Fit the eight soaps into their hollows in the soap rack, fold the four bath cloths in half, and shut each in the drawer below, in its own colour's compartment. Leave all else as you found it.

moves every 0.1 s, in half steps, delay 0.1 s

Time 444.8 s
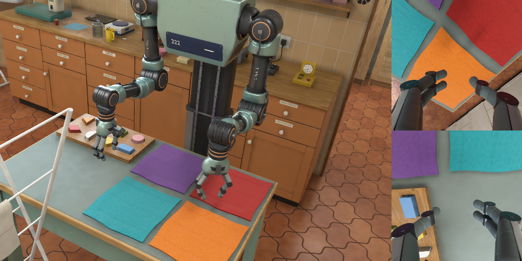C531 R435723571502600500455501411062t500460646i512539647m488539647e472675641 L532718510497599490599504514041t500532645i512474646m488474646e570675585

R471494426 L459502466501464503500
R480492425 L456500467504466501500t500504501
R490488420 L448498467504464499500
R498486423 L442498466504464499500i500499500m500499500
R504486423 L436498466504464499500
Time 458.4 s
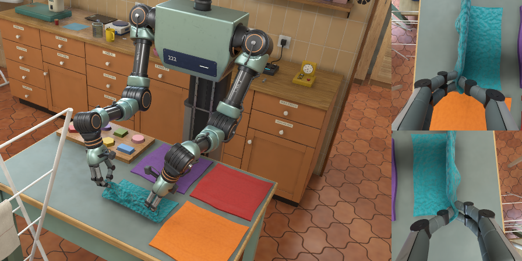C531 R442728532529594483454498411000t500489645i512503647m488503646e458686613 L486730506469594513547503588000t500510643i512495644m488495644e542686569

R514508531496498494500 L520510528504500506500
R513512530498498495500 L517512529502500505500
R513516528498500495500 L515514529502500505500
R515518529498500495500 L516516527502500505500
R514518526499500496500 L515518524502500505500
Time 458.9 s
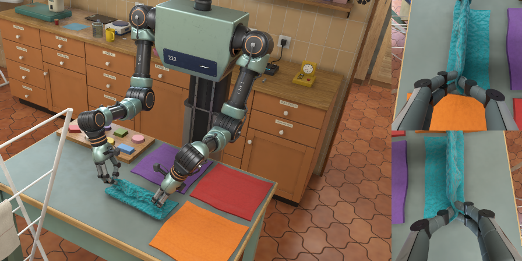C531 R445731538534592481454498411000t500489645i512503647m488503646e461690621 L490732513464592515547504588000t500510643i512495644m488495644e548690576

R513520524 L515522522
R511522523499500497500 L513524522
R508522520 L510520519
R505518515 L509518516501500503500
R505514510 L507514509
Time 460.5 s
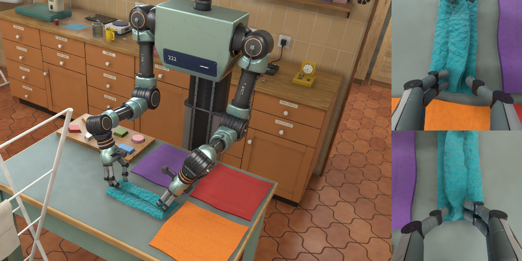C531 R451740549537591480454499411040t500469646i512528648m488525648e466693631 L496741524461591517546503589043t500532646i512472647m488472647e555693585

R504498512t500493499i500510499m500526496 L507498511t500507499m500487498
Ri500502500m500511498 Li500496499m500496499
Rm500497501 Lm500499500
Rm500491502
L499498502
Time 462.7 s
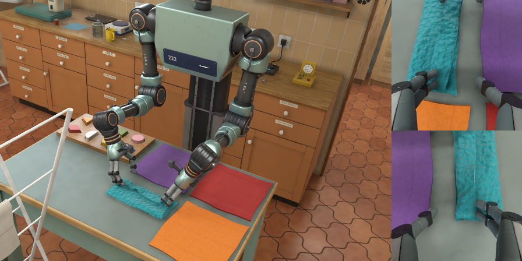C531 R455741558538590479454499411070t500456645i512543647m488543647e472694641 L500742533461591517546504589070t500544645i512457646m488456646e559695596

R511500523 L511498523
R510500520 L510498520501500498500
R509498516 L507500515m500502501
R507498511 L504500512
hold
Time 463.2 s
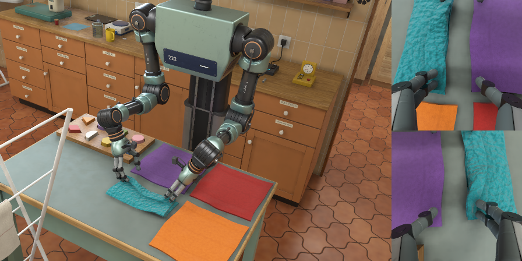C531 R459741564539590478454499411070t500456645i512543647m488543647e475694646 L503742539462591517546503589070t500544645i512457646m488456646e561695602

L501498504
L501498503
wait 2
Lm500502499
hold
L502500501
hold
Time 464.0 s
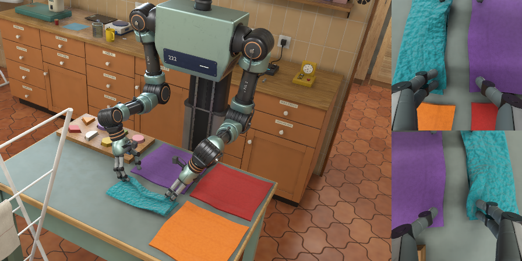C531 R459741565539590479454499411070t500456645i512543647m488543647e476694646 L504742540462591517546503589070t500544645i512457646m488458646e561695602

hold
hold
R501496503498500495500t500508500i500492500m500492500 L499492502497502497500t500491500i500509500m500509500
R499492502495502490500t500512500i500488500m500488500 L496484499494502494500t500488500i500512500m500512500
R492480493495502490500t500512500i500488500m500488500 L488476485494500492500t500488500i500512500m500512500
R484470479t500512500i500488500m500488500 L480474467t500488500i500512500m500511500
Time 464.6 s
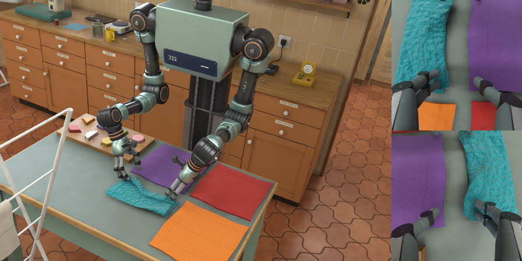C531 R459740565542588477453499412059t500462645i512538647m488538647e473694647 L504741539464592515547504588057t500538645i512463647m488464646e559695603

R476472455500500500500t500504499i500496499m500496499 L470478447499500496500t500493499i500506499m500505499
R469482433502500505500t500514496i500489497m500489497 L467484431498500495500t500498500i500502500m500502500
R463488425506500508500t500502500i500498500m500498500 L463488425t500495499i500504499m500504499
R461490426505500510500t500512497i500490498m500490498 L461492426497500497500t500483495i500513497m500513497
R461494431503500510500t500497502i500501501m500501501 L463496431496500494500t500496500i500503500m500502500
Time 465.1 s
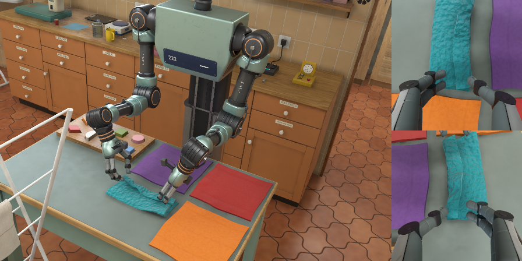C531 R452734551541588478453500412030t500477643i512524645m488524645e465693634 L495736524468594514547503588038t500528645i512473646m488473646e550693588

R464496430503500510500t500507499i500494499m500494499 L460498433494500492500t500488497i500510498m500510498
R464498430505500515500t500494502i500503501m500503501 L460500433494500487500t500509503i500495502m500495502
R464498430508500518500i500503501 L462498435491500484500
R467500433511500523500m500504501 L460498435486500480500
R471500439512502526500t500498501 L462500440485500476500t500504501
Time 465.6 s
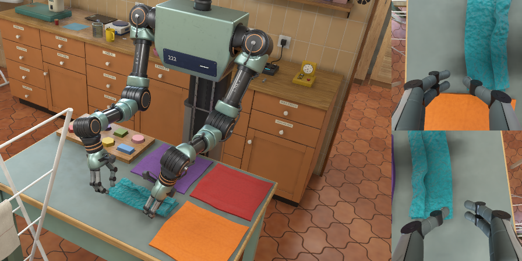C531 R441734531531594483454500411030t500476645i512523646m488523646e456686613 L485736505478597509548502588027t500522645i512478646m488478646e538684569

R478498450510500525500 L468498452487500476500
R484496462509500522500 L476496466488500479500
R488496474506500519500 L485496478491500484500
R493496485503500514500 L490496486493500489500
R498498495 L496496494
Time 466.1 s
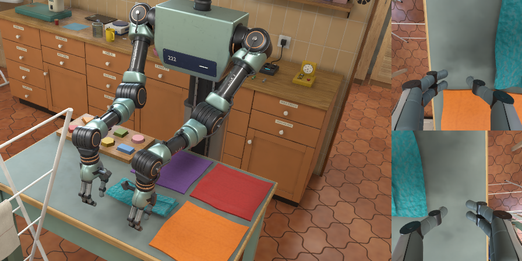C531 R434734518510599493454499411034t500474646i512525646m488525646e455675597 L477737492499600499549501587033t500526646i512476647m488476646e526671558

hold
R501498503500500500500 L501498503
hold
L501498503498500499500
hold
hold
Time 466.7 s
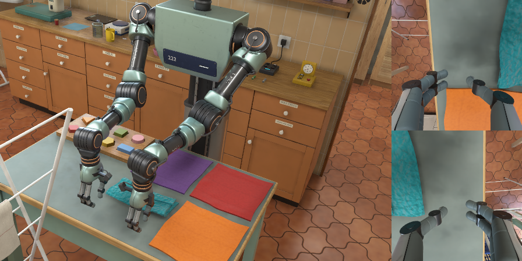C531 R434734517507600494454498411034t500474646i512525646m488525646e455673596 L477736491501600498549502587033t500526646i512476647m488476646e525669557

B499500500
B491501500
B476502500
R504494506 B460503500
B451504500
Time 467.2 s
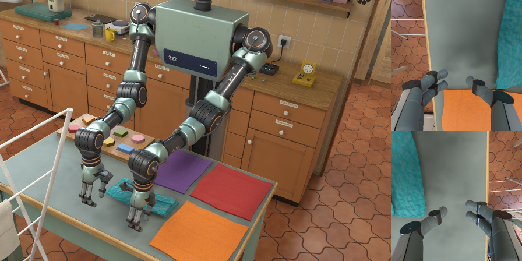C531 R435736520508600495454499411034t500474646i512525646m488525646e458673600 L478738493502600498549501587033t500526646i512476647m488476646e527670561

R507490511 B448505499
B454505499
B465503500
B480502500
hold
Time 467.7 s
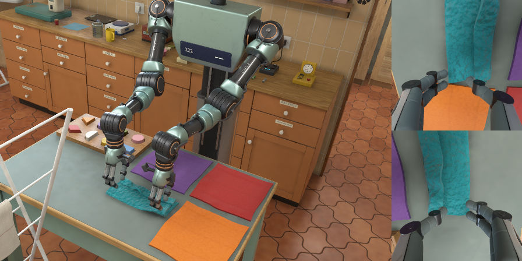C531 R450733543507600494454498411034t500474646i512525646m488525646e470673621 L493735517501600496549503587033t500526646i512476647m488476646e540669582

hold
hold
hold
hold
hold
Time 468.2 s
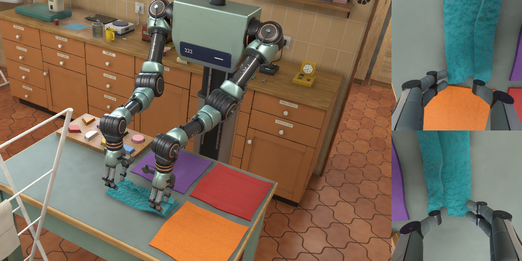C531 R449735543508600494454499411034t500474646i512525646m488525646e471673622 L492737516501600497549502587033t500526646i512476647m488476646e541669583

hold
hold
hold
hold
R501500503499500502500 L503500503
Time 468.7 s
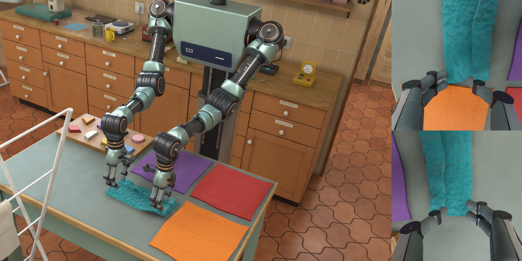C531 R450735543508600494454498411034t500474646i512525646m488525646e471673622 L493737517501600497549502587033t500526646i512476647m488476646e541669583

R499504502501500503500 L502504505
R497510497502498505500 L501510503500498500500
R496514494504498508500 L499514502
R494516492504498508500 L500516500500498500500
R494516494504498508500 L499518502499496502500
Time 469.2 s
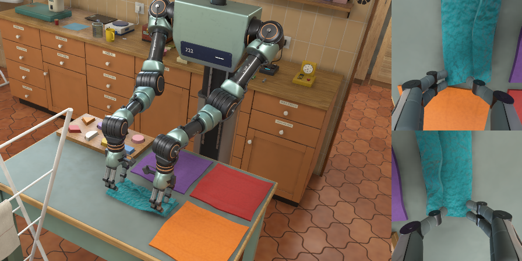C531 R449737542504600496454498411034t500474646i512525646m488525646e471671620 L493739517501600497548502588033t500526646i512476647m488476646e541669583

R496516499 L501518503
R501516503 L501516503500500500500
R501512504 L503510503
R501508503 L503506503
hold
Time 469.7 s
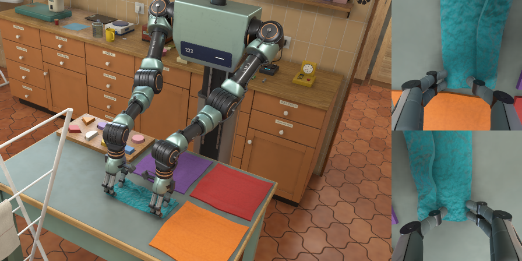C531 R448742541501600498455498411034t500474646i512525646m488525646e469668618 L492744517501600497547502588034t500526645i512475647m488475647e541667581

L501502503
hold
hold
Rt500504500i500496500m500496500 Lt500496500i500504500m500504500
Rt500505500i500495500 Li500505500m500505500
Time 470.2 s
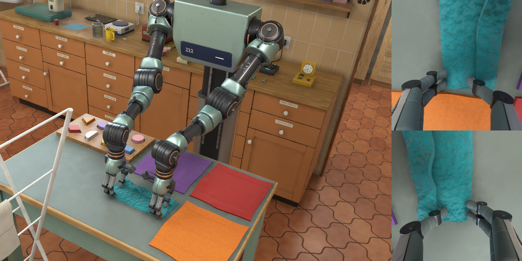C531 R448742541501600498455498411033t500474646i512525646m488525646e469668617 L492744517501600497547502588033t500526645i512475647m488475647e541667581

R501500503t500505500m500496500 Lt500495500i500505500
R501500503499500502500t500506498i500496499m500497499 Lt500495499i500504499m500504499
Rt500518493i500488496m500488496 Lt500482494i500513496m500513496
Rt500528487i500480492m500480492 Lt500472488i500521492m500521492
Rt500525488i500481493m500481493 Lt500474488i500520492m500520492
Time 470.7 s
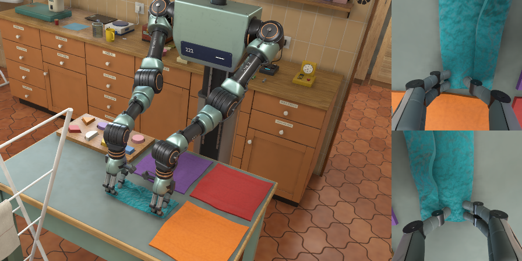C531 R448742541500600498455498411013t500485643i512515645m488516644e469668618 L492744517501600498547502588014t500516643i512484645m488484645e541667581

Rt500512496i500489497m500489497 Lt500488495i500512496m500512496
Rt500483509i500512506m500511506 Lt500499502i500504501m500503501
Rt500481509i500514506m500513506 Lt500503504i500500502m500500502
Rt500488507i500507504m500507504 Lt500505504i500499502m500499502
Rt500500501i500499500m500500501 Lt500504503
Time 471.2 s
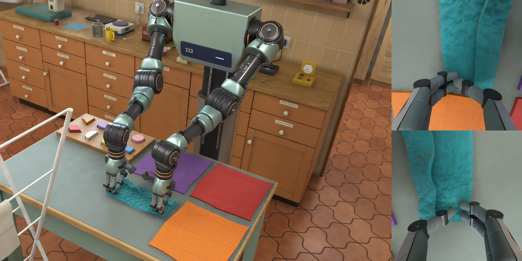C531 R448742541500600498455498411010t500487644i512514646m488514646e469668618 L492744517501600497547502588000t500503640i512494643m488494643e541667581

Rt500510497i500491497m500491497 Lt500505503i500498501m500498501
Rt500517492i500485494m500486494 Lt500505503i500498502m500497502
Rt500515493i500488495m500488495 Li500497502
Rt500506498i500494499m500495499 Lt500504502m500497502
Rt500488506i500510504m500508504 Lt500504502
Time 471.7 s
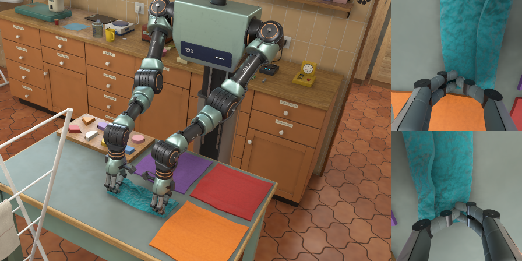C531 R448743541500600498455498411000t500498640i512505643m488506643e469668618 L492744517501600497547502588000t500507643i512494645m488493644e541667581

Ri500512504
Ri500513504m500508503
Rt500493502i500507502m500506502
Rt500494502i500500501m500503501
Rt500498501i500497499m500500501
Rt500503501i500493499m500495500 Lt500495498i500504499m500504499
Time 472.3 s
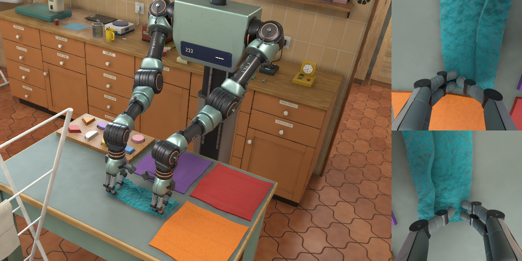C531 R448742541500600498455498411010t500488645i512516647m488514647e469668618 L492744517501600497547502588000t500508643i512493645m488492645e541667581

Ri500493499 Lt500485493i500511495m500512495
Rt500504501m500494500 Lt500476485i500519490m500519490
Rt500505500i500495500m500493499 L503500503t500479486i500518490m500518490
Rt500506499i500495500m500493499 Lt500482488i500517491m500517491
Rt500507499i500495500m500493499 Lm500516492
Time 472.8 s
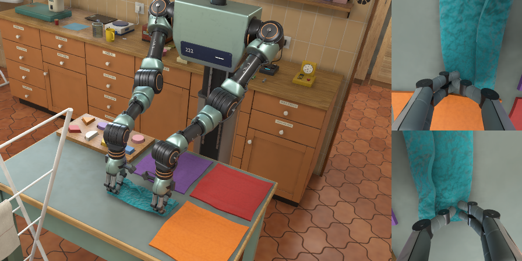C531 R448742541500600498455498411003t500490646i512509647m488510648e469668618 L492744517501600497547502588000t500500640i512498643m488498643e541667581

Rt500506499i500495499m500493499 Lt500507506i500498504m500498504
Rt500506499i500494499m500493499 Lt500506506
Rt500503498i500496498m500496498 Li500500503m500500503
Rt500514492i500487494m500487493 Lt500500502i500502501m500502501
Rt500524484i500479489m500478488 Lt500498501
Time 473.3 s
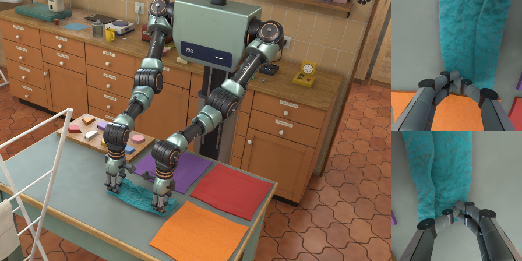C531 R448742541500600497455498411000t500497646i512505647m488504648e469668618 L492744517501600497547502588000t500503644i512498646m488498646e541668581

Rt500528480i500476486m500475485 Lt500490495i500509496m500508496
Rt500525482i500478487m500477486 Lt500479487i500518490m500517490
Rt500524483m500478487 Lt500472480i500524485m500524485
Lt500474482m500523486
Rm500481488
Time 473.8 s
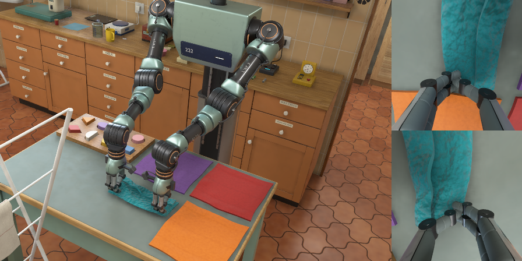C531 R448743541500600498455498411000t500503642i512500645m488499645e469668618 L492744517501600497547502588000t500500643i512500646m488500646e541667581

Lt500478484
hold
R501498503t500517488i500486491m500486491 Lt500483488i500515491m500514491
Rt500497498i500503499m500504499 Lt500503498i500497498m500496499
Rt500476503i500522502m500517501 Lt500521502i500480501m500479501
Rt500470503i500520502m500523502 Lt500527503i500474502m500473502
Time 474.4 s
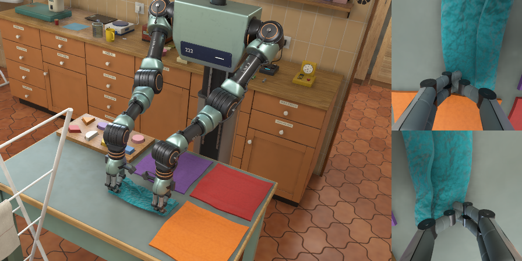C531 R448743541500600498455498411000t500502642i512500644m488499644e469668618 L492744517501600497547502588000t500499642i512501645m488501644e541667581

Rt500472505i500525503m500526503 Lt500527505i500471503m500471503
Rt500481502m500519502 Lt500521504i500473502m500473502
Rt500487501m500510500 Lt500516502i500481500m500480500
Rt500490501i500503500m500503500 Lt500513501i500496500m500495500
Rt500492501 Lt500511501i500504500m500504500
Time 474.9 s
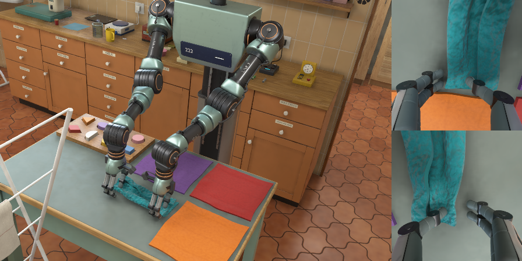C531 R448743541500600498455498411038t500472645i512527647m488527646e469668618 L492744517501600497547502588043t500526645i512466646m488466646e541667581

Li500507501m500508501
Rt500495501
hold
Rt500496502 Lt500505502i500501500
Rt500497502
Lt500504502
Rt500498501 Lt500503502
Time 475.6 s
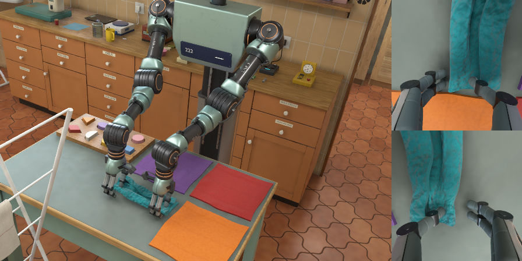C531 R448742541500600498455498411040t500470646i512527647m488527646e469668618 L492744517501600497547502588041t500531645i512473647m488473647e541667581

hold
Lt500503501
Rt500498500
R499500502
R499500497497500501500 L501502503t500503501
R496500492495500502500t500498501 L500502500497500501500
R494500487492500504500t500500501 L499502497t500502500
R491498484492500504500t500502500 L497502497497500501500
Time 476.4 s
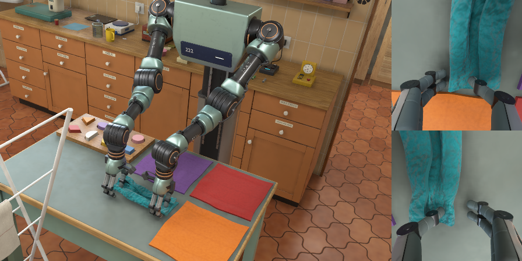C531 R448743541499600497455497411042t500468646i512527647m488527646e469667617 L492744517501600497547502588040t500530646i512473647m488473647e541667581

R488498479492500504500t500505499 L496502494497500501500t500500499
R487500476490500505500t500506499 L494502492497500503500t500499500
R487500476490500505500t500506499 L493502491t500497500
R488498479492500504500t500507499 L494502492495500502500t500494500
R488498479492500504500t500508499 L495502490t500493499
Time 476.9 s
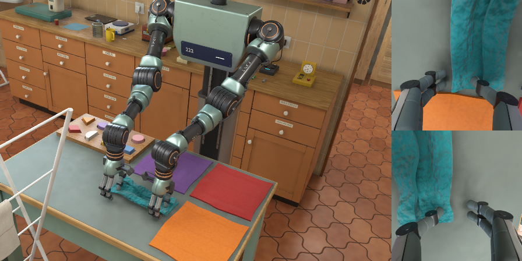C531 R446742536497600491456490411043t500467646i512527647m488527646e467665615 L491744515500600496547504588045t500535646i512473647m488473647e540665579

R489498483492500504500t500507499 L497502490t500492499
R492500487492500504500 L497502490t500491499
R494498492t500506499 Lt500492499
L501502496495500502500t500491499
hold
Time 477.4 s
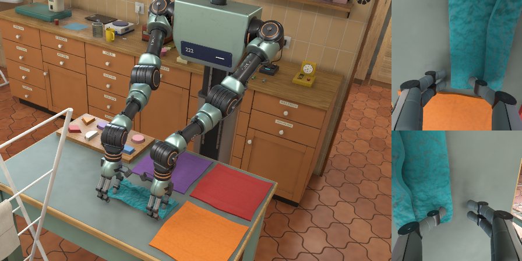C531 R444742532495599487456486411038t500472646i512527647m488527646e466662614 L490744514500600495547505588040t500530646i512473647m488473647e539663577

Lt500493499
Rt500503500
Rt500502500
Ri500499500m500499500 Lt500495499i500502500m500502500
R500496500t500501500 L501498498i500503499m500503499
R499490502 L501496498t500499500i500502500m500501500
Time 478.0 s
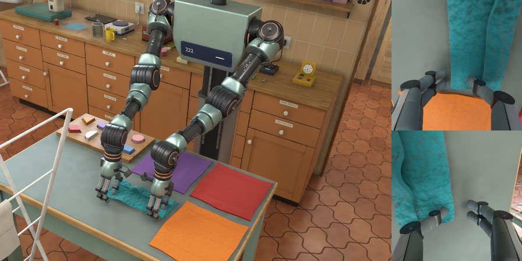C531 R444742532494599486456485411035t500474646i512527647m488527646e466662614 L490744514499600494547506588038t500528646i512473647m488473647e540665578

R501486504500500500500i500499500 L501490498t500495499i500504499m500504499
R503484510503500499500t500500499 L500482500t500499500i500501500m500501500
R508488518505500498500t500499500 L503482510500498500500t500499500
R512496526510498495500 L508490520503498499500
R515502529513498494500 L508498524505498498500t500501500
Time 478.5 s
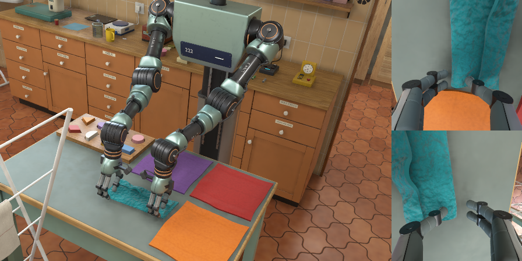C531 R444740534496599489456488411034t500474645i512526647m488526646e468665616 L491741514499600494546506588031t500525645i512476646m488476646e540667580

R513500528513498494500 L507502522505498498500
R511508523 L505508515
R506514513503500497500 L504512506
R506514508503500499500 L503512503
R502510505 L501510503
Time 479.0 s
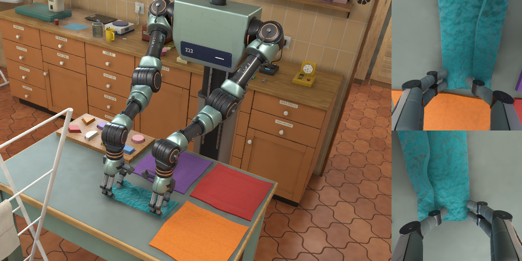C531 R447742539500600497457497410035t500474645i512526647m488526646e468665616 L492743517500600496546503589032t500525645i512476646m488476646e541669583

Rt500499500 L502508501t500501501
R501506503
Rt500497501
R501504503
Lt500502501
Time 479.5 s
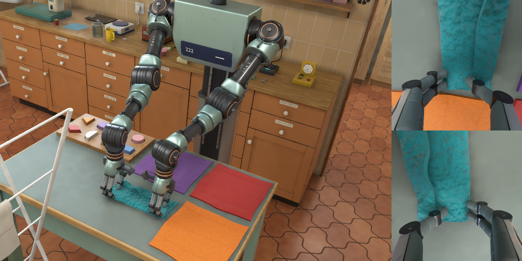C531 R447743539500600497457497410034t500475645i512526647m488526646e467663614 L492744517500600496546503589032t500525645i512476646m488476646e541668581

Rt500497501
Rt500499501i500498500m500499500 L503506503t500500501i500501500m500501500
Rt500503501i500495500m500496500 Lt500496500i500505500m500504500
Lt500495500
Rt500504500i500495500m500496500 Lt500497500i500502500m500502500
Rt500504500m500496500 Lt500486495i500509497m500510497
Rt500508498i500494498m500495499 Lt500475489i500518493m500518493
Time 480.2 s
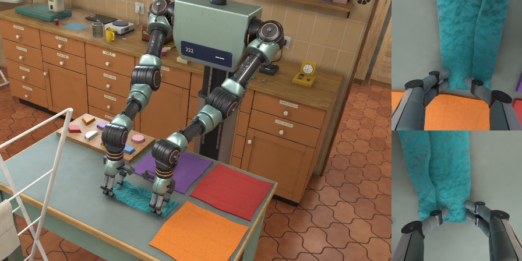C531 R447743539500600497457498410028t500477646i512521647m488523646e467664615 L492744518501600497546503589027t500523646i512480646m488479646e541668581

Rt500520492i500485494m500486495 Lt500471487i500521492m500521492
Rt500529487i500478491m500480492 Lt500481492i500514495m500515495
Rt500524489i500482493m500483494 Lt500493498i500508498m500507498
Rt500512495i500489497m500490497 Lt500497500i500505500m500504500
Rt500506498i500494499m500495499 Lt500500502i500502501m500501501
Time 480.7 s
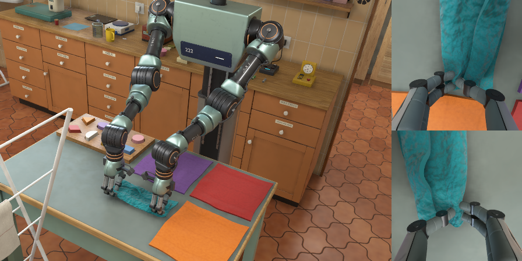C531 R447743539500600497457498410005t500490641i512511643m488513643e467664615 L492745517500600497546503589000t500506639i512490643m488491643e541668582

Rt500503500i500496500m500497500 Lt500502502i500501501m500500501
Rt500501501i500498500m500499501 Lt500502502i500500501
Rt500500501i500499500m500499501 Lt500503502m500499501
Rt500508497i500492497m500492498 Lt500495499i500506498m500505499
Rt500518491i500484493m500484494 Lt500485493i500514494m500513495
Rt500523487i500480491m500480491 Lt500479488i500519491m500519491
Rt500523487i500480491 Lt500479487i500520491
Lt500479487m500518491
Rm500480491
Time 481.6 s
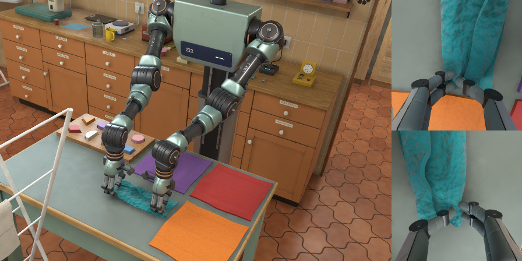C531 R447743539500600497457497410003t500491642i512510645m488512645e467664615 L492744517500600496546503589000t500506642i512491644m488492644e541668582

Ri500480490
hold
Rt500523487
R502502505 L501500503502500501500
R501494504 L501494503504500506500
R501484504 L501484503504500508500
R501472504 L503472503504500508500
R499458502 L501460503502500505500i500520490
R499450502 L502452501502500505500
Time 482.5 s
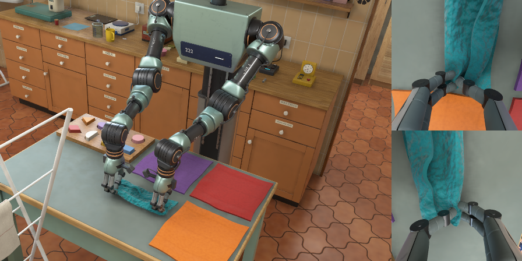C531 R447739539500600497457497410001t500492642i512509645m488512645e468666616 L492741517496600499545503589000t500506642i512491645m488494644e542670583

R501448503 L500446500502500505500
R501448503 L499446497
R501448503 L497448497501500503500
R499448502 L499448496
R499448502 L503446499
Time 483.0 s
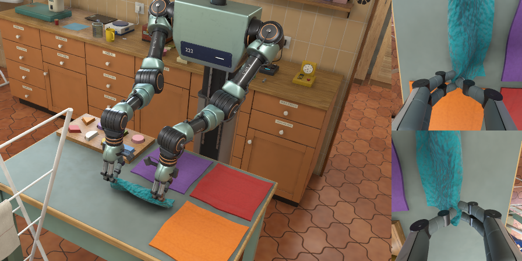C531 R447726539500600497457497410001t500492642i512509645m488512645e470667617 L491728517492600500545503589000t500506642i512491645m488494644e542671583

R500446500 L502444501
R500448500 L500446500
R500450500501500498500 L496448499
R502454501499500497500 L496454499501500498500
R501460503 L498460499499500497500
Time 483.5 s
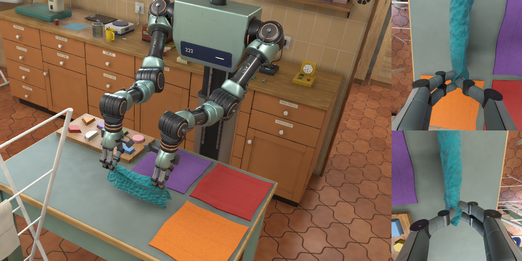C531 R446712538500600497457497410001t500492642i512509645m488512645e471665615 L491714516492600500545503589000t500506642i512491645m488494644e541668582

R501468503 L499468502499500497500
R501476503 L501474503
R501484503 L502482501501500498500
hold
R501496503
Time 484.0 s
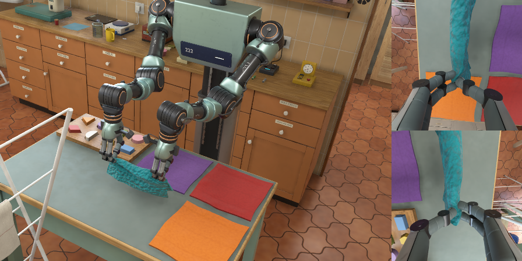C531 R447705538501600496457497410001t500492642i512509645m488512645e471664614 L491706515493600500545503589000t500506642i512491645m488494644e539666580

hold
hold
hold
hold
hold
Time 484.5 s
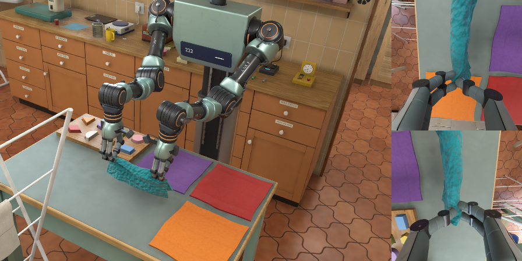C531 R447704538501600496457497410001t500492642i512509645m488512645e471664614 L491706515494600500545503589000t500506642i512491645m488494644e539665580

hold
hold
hold
hold
hold
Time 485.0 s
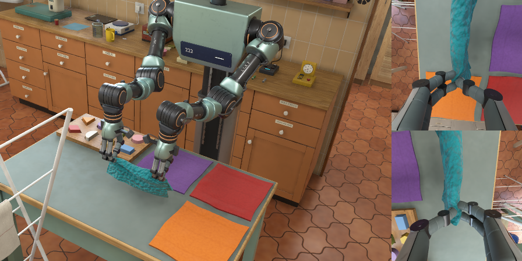C531 R447704538501600496457497410001t500492642i512509645m488512645e471664614 L491706515494600500545503589000t500506642i512491645m488494644e539665580

hold
hold
hold
R504498508497500497500 L504498508501500504500
R505498515494500494500 L508498513502500507500
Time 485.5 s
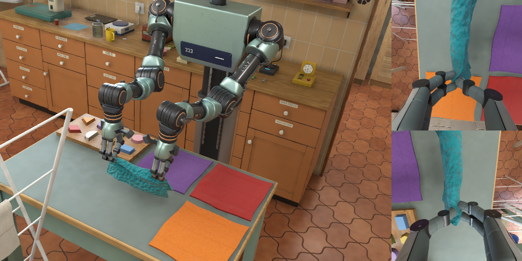C531 R447704538501600496457497410001t500492642i512509645m488512645e471664614 L491706515493600500545503589000t500506642i512491645m488494644e539665580

R508500520493500491500 L512500519502500511500
R510500525490500486500 L513500524501500515500
R513500530487500483500 L517500529504498518500
R514500537485500482500 L520498533505498521500
R517500542485502482500 L523500538505498521500
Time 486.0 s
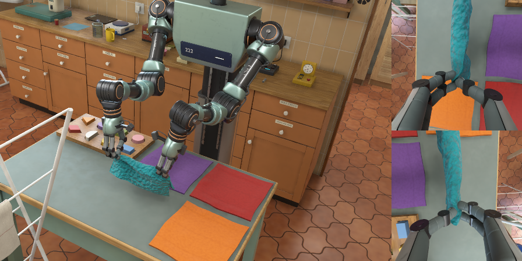C531 R449705544513598486456493410001t500492642i512509645m488512645e471672621 L494706521480598503544507590000t500506642i512491645m488494644e544673585

R520500545485502482500 L524502540503498520500
R522500546483502481500 L524502540501498520500
R524502547485502482500 L523504542502498518500
R521510543488502487500 L521510542503500516500
R519520541489502490500 L518518538502500513500
